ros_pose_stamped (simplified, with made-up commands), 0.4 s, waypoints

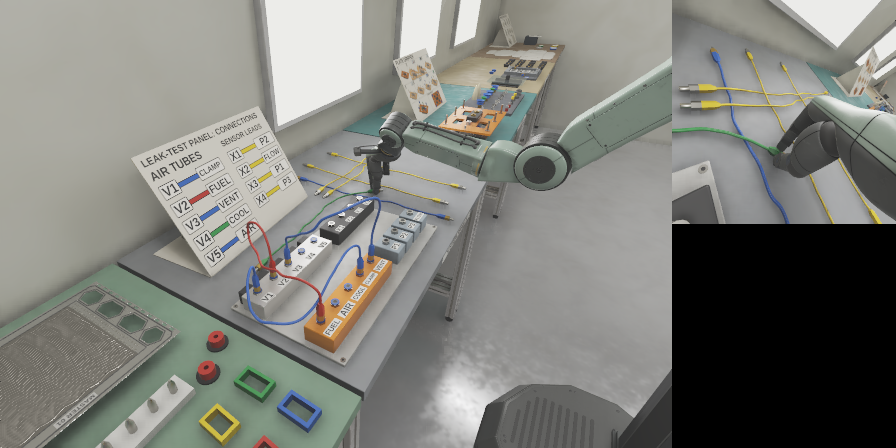R 781 -130 871, 3 -2 -100, 62 -78 4, 0, tips 19 41 149, 22 66 151, 8 53 79, -13 50 71. Base. Camera 322 808 1410, 45 -70 -55, -85 -53 -2
pose: {position: {x: 0.7809, y: -0.1302, z: 0.8711}, orientation: {x: 0.944, y: 0.330, z: 0.008, w: 0.016}}
gripper: {position: 0.0000}
thumb: {thumb_x: 0.0186, thumb_y: 0.0414, thumb_z: 0.1487}
index: {index_x: 0.0218, index_y: 0.0660, index_z: 0.1509}
middle: {middle_x: 0.0083, middle_y: 0.0530, middle_z: 0.0788}
ring: {ring_x: -0.0135, ring_y: 0.0504, ring_z: 0.0706}
base: {forward: 0.0000, left: 0.0000, turn_left: 0.000}

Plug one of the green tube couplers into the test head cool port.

pose: {position: {x: 0.7085, y: -0.1324, z: 0.8699}, orientation: {x: 0.980, y: 0.199, z: 0.002, w: 0.019}}
gripper: {position: 0.0006}
thumb: {thumb_x: 0.0195, thumb_y: 0.0482, thumb_z: 0.1470}
index: {index_x: 0.0227, index_y: 0.0590, index_z: 0.1487}
middle: {middle_x: 0.0083, middle_y: 0.0530, middle_z: 0.0787}
ring: {ring_x: -0.0135, ring_y: 0.0497, ring_z: 0.0711}
base: {forward: -0.0003, left: 0.0000, turn_left: 0.000}
